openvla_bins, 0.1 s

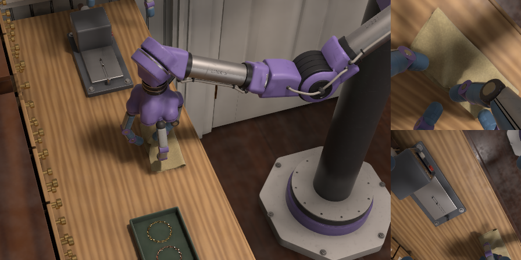R -174 -372 1692, -4 64 76, 55 65 -52, 195, tips 0 -110 179, 109 0 179, 0 109 179, -109 0 179. L -101 16 1646, -4 64 76, 96 -18 20, 22, tips 0 2 173, 60 0 179, 0 -40 179, -60 0 179. Camera 2172, 4 -64 -76

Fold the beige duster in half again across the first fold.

128 128 128 128 128 128 255 128 128 128 128 128 128 128 128 128 128 128 128 130 128 125 127 145 148 38 128 128 128 128 128 128 128 125 128 128 128 128
